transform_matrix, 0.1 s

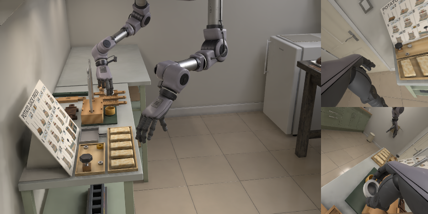R 224 -303 109, 0 0 -100, 46 89 0, 43, tips 15 18 124, 23 76 125, 5 75 126, -12 43 56, -28 40 51. L 507 322 175, 0 0 -100, -99 13 0, 96, tips 15 12 123, 26 -105 124, 5 -106 125, -16 -106 122, -40 -102 103. Base. Camera 1329 1188 757, -66 -66 -37, -70 71 -2
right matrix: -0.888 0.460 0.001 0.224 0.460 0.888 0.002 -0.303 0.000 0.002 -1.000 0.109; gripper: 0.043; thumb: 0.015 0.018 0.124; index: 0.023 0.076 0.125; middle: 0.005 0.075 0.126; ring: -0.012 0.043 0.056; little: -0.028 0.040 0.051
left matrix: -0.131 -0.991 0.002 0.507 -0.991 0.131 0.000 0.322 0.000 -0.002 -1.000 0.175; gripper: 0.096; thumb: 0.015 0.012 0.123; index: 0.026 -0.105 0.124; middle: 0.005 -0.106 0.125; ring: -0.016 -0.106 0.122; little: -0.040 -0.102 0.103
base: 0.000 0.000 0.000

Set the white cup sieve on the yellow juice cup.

right matrix: -0.840 0.543 0.001 0.250 0.543 0.840 0.002 -0.270 0.000 0.002 -1.000 0.095; gripper: 0.028; thumb: 0.017 0.041 0.119; index: 0.022 0.064 0.123; middle: 0.005 0.063 0.122; ring: -0.012 0.042 0.056
left matrix: -0.131 -0.991 0.001 0.507 -0.991 0.131 -0.001 0.322 0.001 -0.001 -1.000 0.175
